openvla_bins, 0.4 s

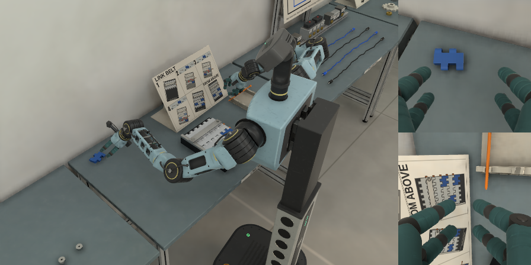R 161 -228 2047, -41 35 84, 59 80 -4, 20, tips 19 -18 131, 19 17 131, -19 18 131, -19 -18 131. L -398 61 1786, -57 37 73, 45 -60 66, 79, tips 19 47 132, 19 -48 131, -19 -48 131, -19 48 131. Base. Camera 1327, 0 -74 -67

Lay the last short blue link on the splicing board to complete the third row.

128 128 127 128 128 128 46 128 128 128 128 128 128 128 128 128 128 128 128 128 128 128 128 128 128 181 128 128 128 128 128 128 128 128 128 128 128 128 177 155 128
